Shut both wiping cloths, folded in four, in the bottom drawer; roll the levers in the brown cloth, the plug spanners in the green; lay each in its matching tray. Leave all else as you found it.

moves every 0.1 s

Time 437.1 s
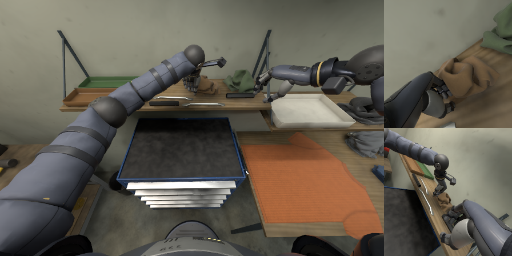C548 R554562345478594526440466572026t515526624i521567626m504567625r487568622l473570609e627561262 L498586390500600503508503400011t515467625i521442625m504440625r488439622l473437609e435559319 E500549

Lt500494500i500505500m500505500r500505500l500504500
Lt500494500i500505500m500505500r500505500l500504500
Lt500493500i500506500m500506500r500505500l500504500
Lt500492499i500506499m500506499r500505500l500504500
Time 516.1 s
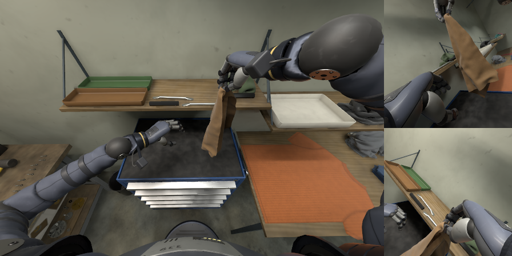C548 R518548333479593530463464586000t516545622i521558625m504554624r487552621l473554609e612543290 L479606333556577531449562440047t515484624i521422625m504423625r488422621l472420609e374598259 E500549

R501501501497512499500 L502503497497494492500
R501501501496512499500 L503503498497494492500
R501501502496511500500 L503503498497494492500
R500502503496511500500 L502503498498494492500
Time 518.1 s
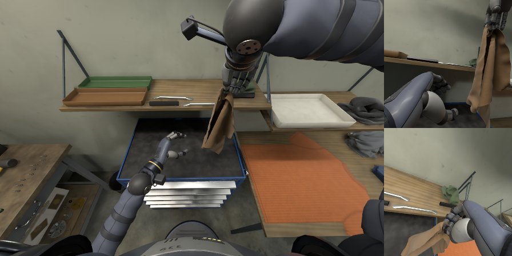C548 R521552337498599511544491589000t516545622i521558625m504554624r487552621l473554609e590514298 L486612329576543549519557420047t515484624i521422625m504423625r488422621l472420609e419628218 E500549

R502501501496512500500e489482496 L503503497498494493500
R502502502496512500500e488483496 L503503497497495493500
R501501503496511500500e488483496 L503503497497495492500
R501501503497511500500e488484495 L503503497498494492500
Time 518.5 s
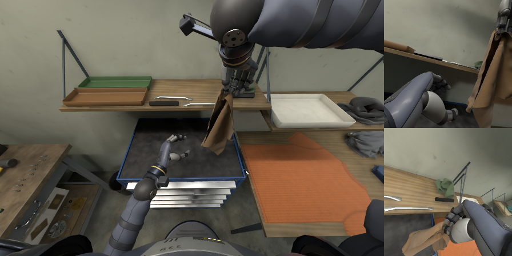C548 R521553337499600505559496580000t516545622i521558625m504554624r487552621l473554609e585507297 L487613328576537554532551420047t515484624i521422625m504423625r488422621l472420609e429628211 E500549

R501501502497510500500e488484495 L503503497498494493500
R502501501497509500500e489486495 L503502497498495493500
R501501501498508500500e490488495 L503502497498496494500
R501501501498506500500 L502502498498497496500
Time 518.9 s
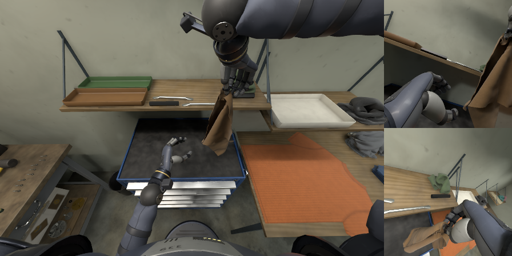C548 R522554338500600501570499571000t516545622i521558625m504554624r487552621l473554609e581500294 L488614326575531559543544421047t515484624i521422625m504423625r488422621l472420609e439626205 E500549

Ri500490497
hold
Rt502513495
Rm500495498r500499500
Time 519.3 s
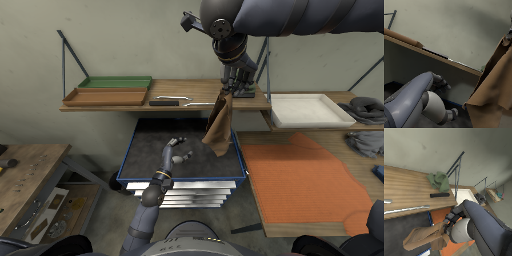C548 R522554338500600500572500570000t516545622i521557625m504554624r487552621l473554609e580500294 L488614326575530559545543422047t515484624i521422625m504423625r488422621l472420609e441626204 E500549

Rl500499500
Ri499490496m500494498
hold
Rt502513494i499489496
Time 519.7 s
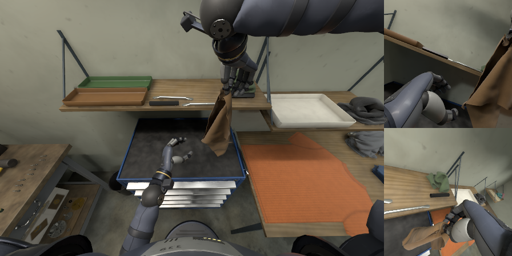C548 R522554338500600500572500570000t516545622i521558625m504553625r487551621l473553609e580500294 L488614326575530559545543422047t515484624i521422625m504423625r488422621l472420609e441626204 E500549

Rt502514494r500499500l500499500
hold
hold
hold
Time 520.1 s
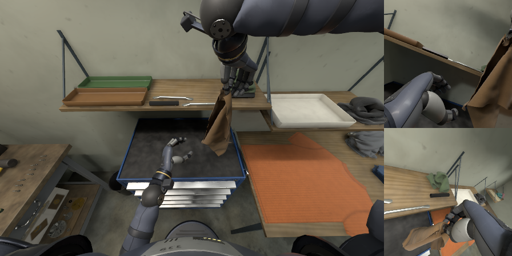C548 R522554338500600500572500570000t516545622i521558625m504553625r487550621l473552609e580500294 L488614326575530559545543422047t515484624i521422625m504423625r488422621l472420609e441626204 E500549

hold
hold
hold
hold
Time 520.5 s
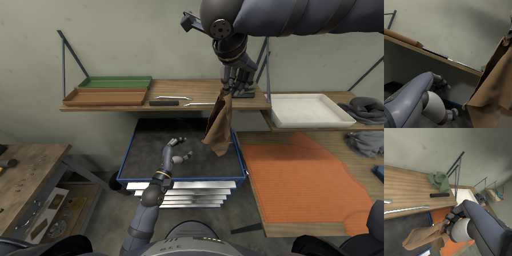C548 R522554338500600500572500570000t516545622i521558625m504553625r487550621l473552609e580500294 L488614326575530559545543422047t515484624i521422625m504423625r488422621l472420609e441626204 E500549

hold
hold
hold
hold
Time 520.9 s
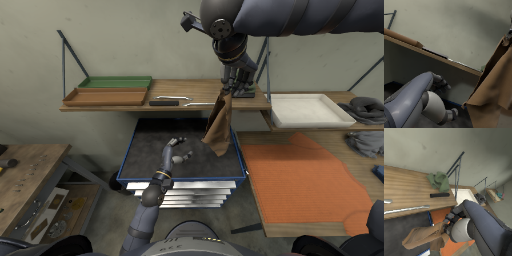C548 R522554338500600500572500570000t516545622i521558625m504553625r487550621l473552609e580500294 L488614326575530559545543422047t515484624i521422625m504423625r488422621l472420609e441626204 E500549

hold
hold
hold
hold
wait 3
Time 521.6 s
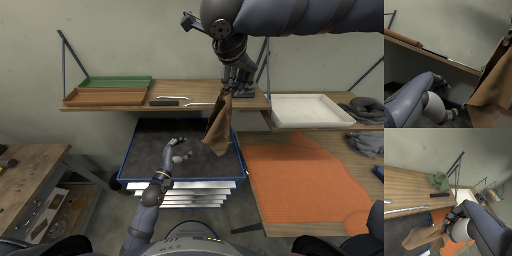C548 R522554338500600500572500570000t516545622i521558625m504553625r487550621l473552609e580500294 L488614326575530559545543422047t515484624i521422625m504423625r488422621l472420609e441626204 E500549

hold
hold
hold
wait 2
Le495500501
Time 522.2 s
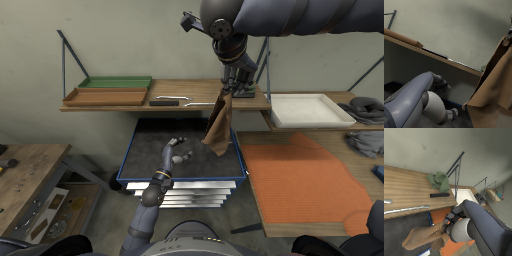C548 R522554338500600500572500570000t516545622i521558625m504553625r487550621l473552609e580500294 L488614326575530559545543422047t515484624i521422625m504423625r488422621l472420609e441626204 E500549

Le490501503
Le487502505
Le486502505
Le485502506
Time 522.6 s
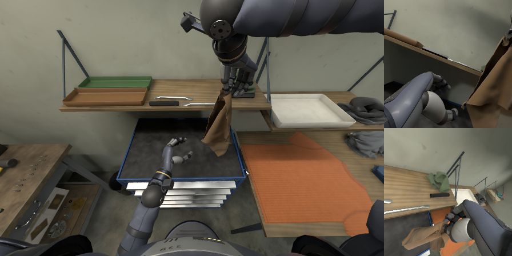C548 R522554338500600500572500570000t516545622i521558625m504553625r487550621l473552609e580500294 L488614326575530559545543422047t515484624i521422625m504423625r488422621l472420609e436626206 E500549

Le485502506
Le484502507
Le483501508
Le482501509
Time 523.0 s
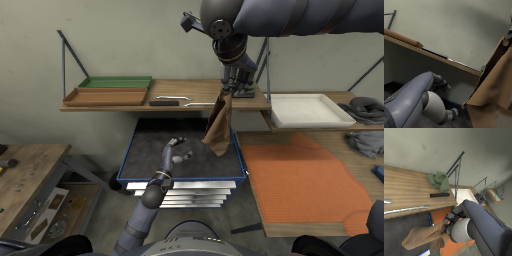C548 R522554338500600500572500570000t516545622i521558625m504553625r487550621l473552609e580500294 L488614326575530559545543422047t515484624i521422625m504423625r488422621l472420609e429627208 E500549

Le480501510
Le477501513
Le473500517
Le469498521
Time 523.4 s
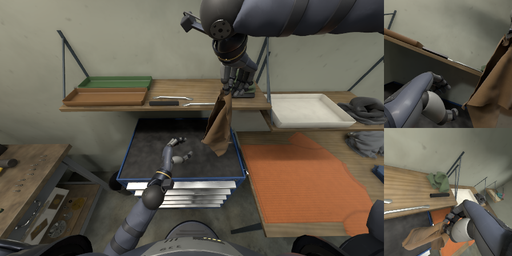C548 R522554338500600500572500570000t516545622i521558625m504553625r487550621l473552609e580500294 L488614326575530559545543422047t515484624i521422625m504423625r488422621l472420609e420627214 E500549

L500500500e466496525
Le464494530
Le462491536
Le463488540
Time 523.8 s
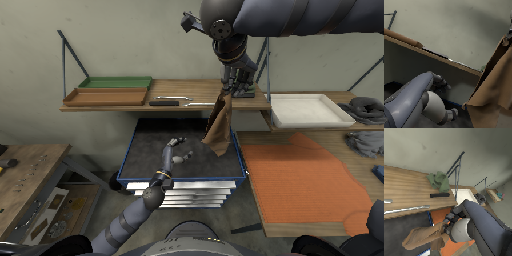C548 R522554338500600500572500570000t516545622i521558625m504553625r487550621l473552609e580500294 L489614326575530559545543422047t515484624i521422625m504423625r488422621l472420609e405625227 E500549

L501501500t500495500i500505500m500505500r500505500l500504500e472489535
L503503500500500499500e489495519
L506505500500499499500t500495500i500505500m500505500l500504500
L508507500500498499500t500496500i500504500m500504500r500504500l500504500
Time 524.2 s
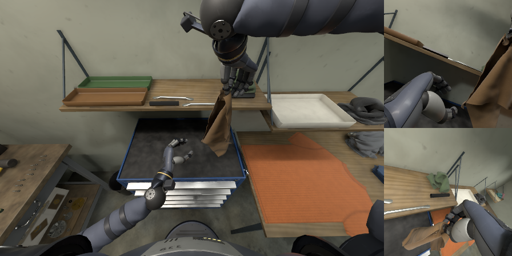C548 R522554338500600500572500570000t516545622i521558625m504553625r487550621l473552609e580500294 L490615326575529560546543422037t515480624i521427625m504427625r488426621l472423609e399623235 E500549

L510509500500497499500i500501500m500501500l500504500
L511511501500497498500t500499500i500501500m500501500r500501500l500501500
L512511502500497497500t500495499i500502500m500502500r500501500l500501500
L512510504500496497500t500499500i500501500m500501500
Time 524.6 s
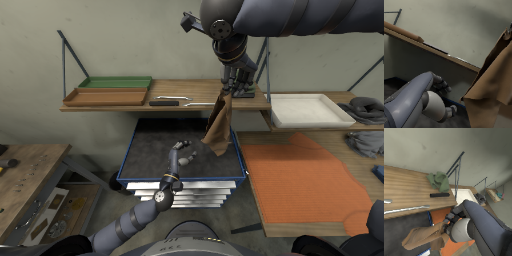C548 R522554338500600500572500570000t516545622i521558625m504553625r487550621l473552609e580500294 L494620327573527563551541424032t515477624i521429625m504430625r488429621l472426609e406626233 E500549

L512508505500496498500t500495499i500502500m500501500
L513505507500496498500t500501500i500500501
L513503509500497498500i501500500
L512501510i500499500
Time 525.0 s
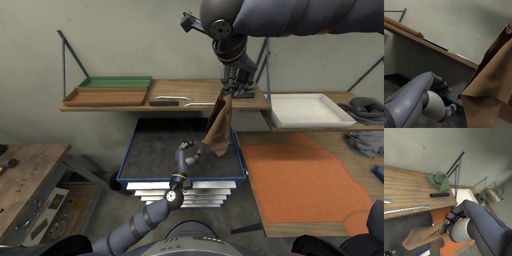C548 R522554338500600500572500570000t516545622i521558625m504553625r487550621l473552609e580500294 L499622330570524567556540427029t515475624i521430626m504431625r488429621l472427609e415629234 E500549

L511501511e511503512
L509500512e510502513
L508500513e510502512
L507500512e509502511
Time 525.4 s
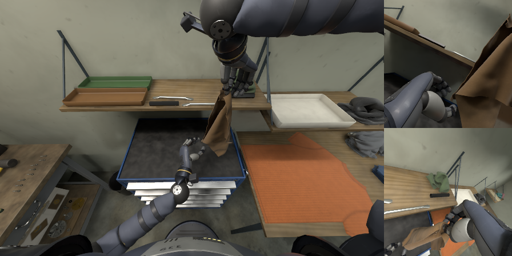C548 R522554338500600500572500570000t516545622i521558625m504553625r487550621l473552609e580500294 L504622335570524567556539427030t515476624i521430625m504431625r488429621l472427609e420631239 E500549

L507499511
L505499509
L503500507
hold
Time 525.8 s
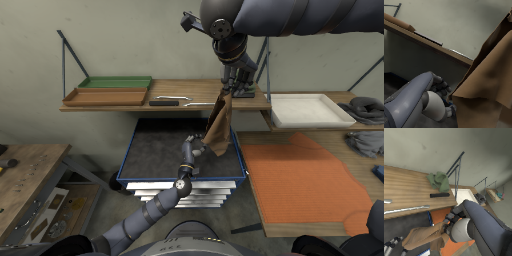C548 R522554338500600500572500570000t516545622i521558625m504553625r487550621l473552609e580500294 L506622340570524567556540427030t515476624i521430625m504431625r488429621l472427609e423631242 E500549

hold
hold
hold
hold
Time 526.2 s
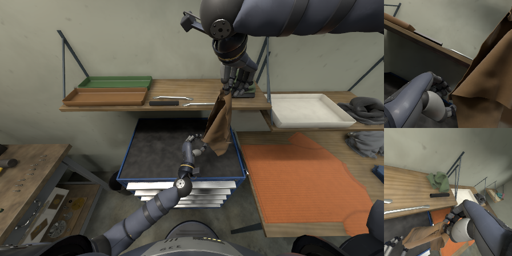C548 R522554338500600500572500570000t516545622i521558625m504553625r487550621l473552609e580500294 L506622340570524567556540427030t515476624i521430625m504431625r488429621l472427609e423631242 E500549

hold
hold
hold
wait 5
L501499502
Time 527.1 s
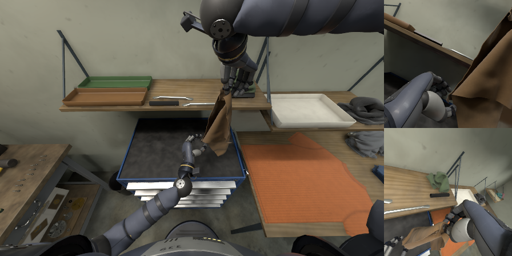C548 R522554338500600500572500570000t516545622i521558625m504553625r487550621l473552609e580500294 L506622340570524567556540427030t515476624i521430625m504431625r488429621l472427609e423631242 E500549

L501498504
L501498504
L501498504
hold
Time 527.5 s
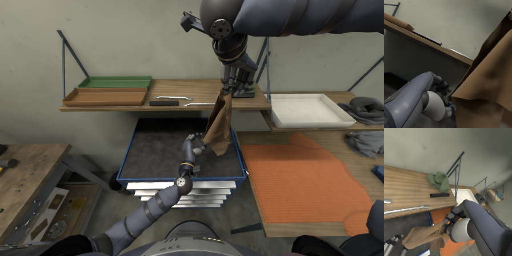C548 R522554338500600500572500570000t516545622i521558625m504553625r487550621l473552609e580500294 L507621341570524567556539427030t515476624i521430625m504431625r488429621l472427609e424631244 E500549

hold
L500500500
hold
Lt500497500i500504500m500504500r500503500l500504500
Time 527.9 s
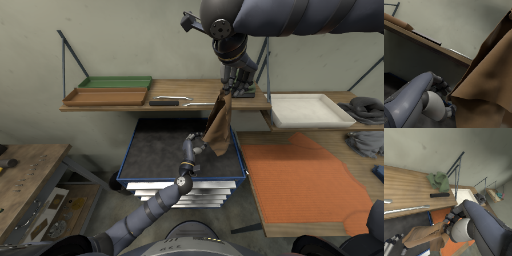C548 R522554338500600500572500570000t516545622i521558625m504553625r487550621l473552609e580500294 L507621342570524567556539427030t515476624i521430625m504431625r488430621l472427609e424631244 E500549

Li500505500m500505500r500504500l500505500
Lt500497501i500505500m500505500r500504500l500505500
Lt500497501i500505500m500505500r500504500l501506500
Lt500497500i500505500m500505500r500504500l501506500
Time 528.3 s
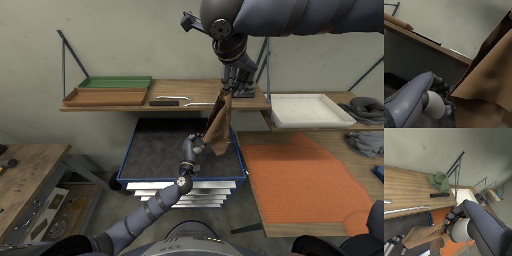C548 R522554338500600500572500570000t516545622i521558625m504553625r487550621l473552609e580500294 L507621342570524567556540427020t515472625i521436626m504437625r488435621l472434609e424631244 E500549

Lt500495500i500506500m500505500r500504500l500506500
Lt500495500i500506500m500505500r500504500l500505500
Lt500495500i500506500m500505500r500504500l500506500
Lt500495500i500506500m500505500r500504500l500506500
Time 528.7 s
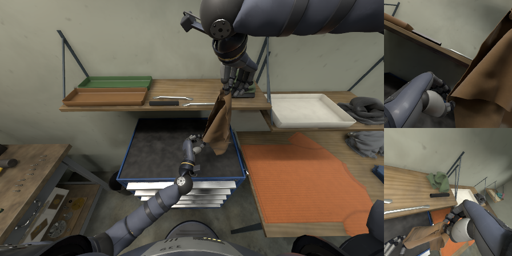C548 R522554338500600500572500570000t516545622i521558625m504553625r487550621l473552609e580500294 L507621342570524567556540427007t515466625i521444626m504444625r488440621l472442610e424631244 E500549

Lt500495500i500506500m500505500r500504500l500506500
Lt500495500i500506500m500505500r500504500l500506500
Lt500495500i500507499m500505500r500504500l500506500
Lt500494499m500506499r500504500
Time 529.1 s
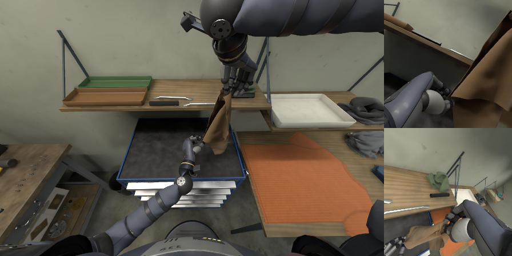C548 R522554338500600500572500570000t516545622i521558625m504553625r487550621l473552609e580500294 L507621342570524567556539427000t515463625i521448626m504449626r488444621l472448610e424631244 E500549

Lt500492499r500504500
Lt500493499i500503499m500501500r500506500
Lt500491497i499506498m500501499r500506500
Lt501487495i499509497m501503498
